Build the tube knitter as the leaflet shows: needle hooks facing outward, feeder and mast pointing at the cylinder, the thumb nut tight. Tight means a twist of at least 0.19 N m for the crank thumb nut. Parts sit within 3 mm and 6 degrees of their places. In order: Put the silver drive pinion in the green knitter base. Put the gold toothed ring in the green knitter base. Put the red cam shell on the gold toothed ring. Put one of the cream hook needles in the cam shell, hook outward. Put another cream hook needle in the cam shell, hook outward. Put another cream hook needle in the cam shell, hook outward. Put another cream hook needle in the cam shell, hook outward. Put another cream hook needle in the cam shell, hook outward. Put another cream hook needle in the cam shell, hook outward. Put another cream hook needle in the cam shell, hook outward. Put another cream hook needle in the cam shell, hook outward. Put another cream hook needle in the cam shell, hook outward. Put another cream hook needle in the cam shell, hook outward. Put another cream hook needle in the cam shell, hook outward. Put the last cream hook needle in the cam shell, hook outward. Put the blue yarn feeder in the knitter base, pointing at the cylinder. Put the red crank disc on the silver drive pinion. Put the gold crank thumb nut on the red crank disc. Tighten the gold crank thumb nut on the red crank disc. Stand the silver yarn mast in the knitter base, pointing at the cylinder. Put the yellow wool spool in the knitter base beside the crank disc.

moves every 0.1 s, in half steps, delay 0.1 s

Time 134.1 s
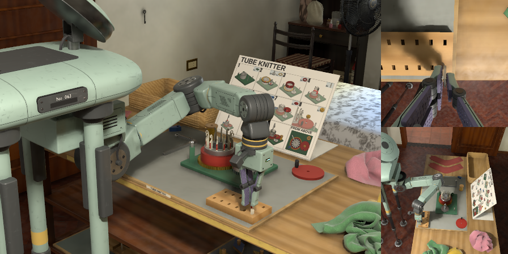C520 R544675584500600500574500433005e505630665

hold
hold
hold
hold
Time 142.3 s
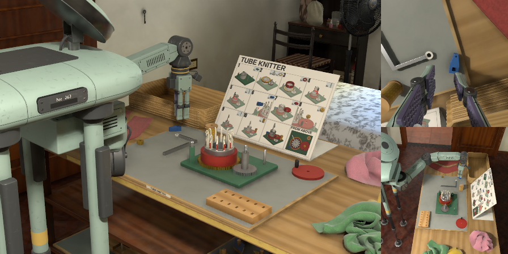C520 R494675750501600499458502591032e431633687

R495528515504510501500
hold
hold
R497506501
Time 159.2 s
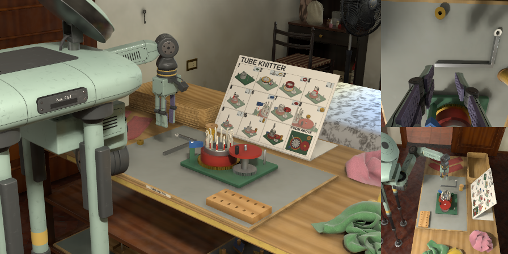C520 R482663701500600500564500577036e399624672

R412556565502472501500
R432560551500480500500
R454558535
R479536518501498503500
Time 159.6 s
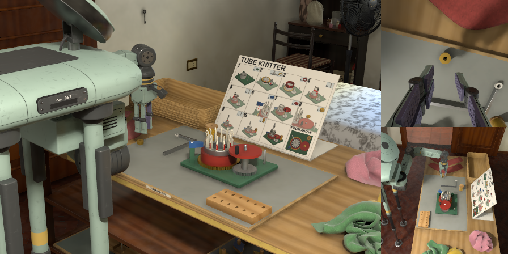C520 R463676715501600499547500588036e389632667

R494512504
hold
hold
R498506499
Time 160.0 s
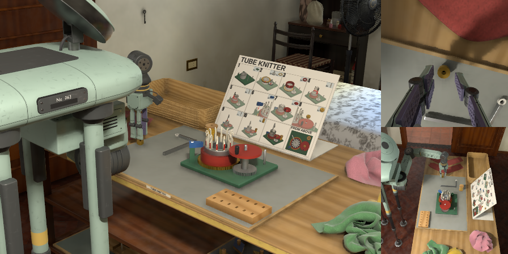C520 R461680717500600500547500588036e388634667

R498514499
R498526499
R501534498
R501524498
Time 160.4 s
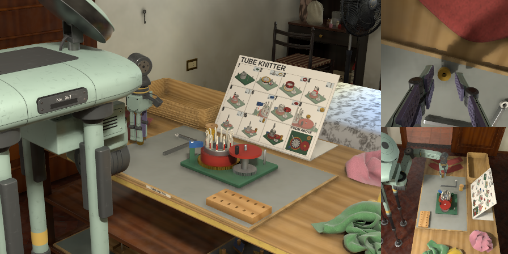C520 R460683717500600500547500588036e387636666

R500508500
hold
R500500500500500500464
hold
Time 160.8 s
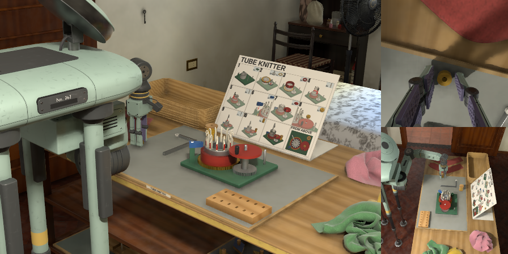C520 R460686717500600500547500588036e387637666

hold
hold
hold
hold
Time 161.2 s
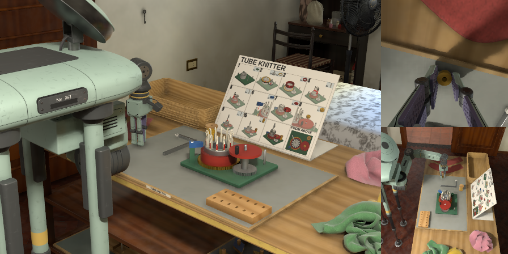C520 R460686717500600500547500588023e387637666

hold
hold
R505468498
R513434492500494500500
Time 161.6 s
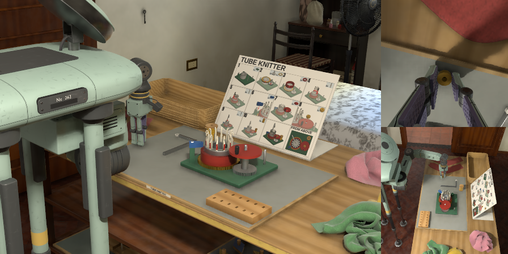C520 R461686717500600500547500588022e387637666

R539418473500462500500
R565422452500428500500
R582432439500414500500
R590440434500410500500e548436508
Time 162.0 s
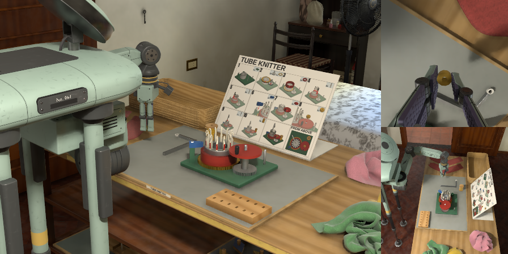C520 R470669709500600500513500599022e391627667

R591448432499408497500e554454516
R593452430499408497500e559470524
R596456429500408500500e568472525
R596462429500408500500e578486533
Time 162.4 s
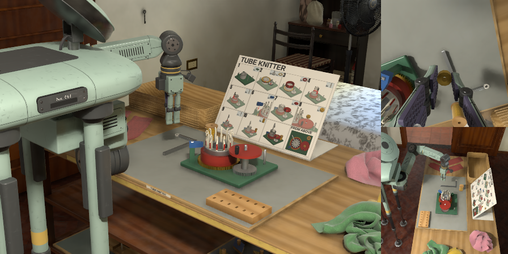C520 R490658695500600500449500586022e403616670

R599464428498406499500e583490535
R595470431499410497500e585490529
R598474430501410498500e592484521
R599478428501410498500e599494521
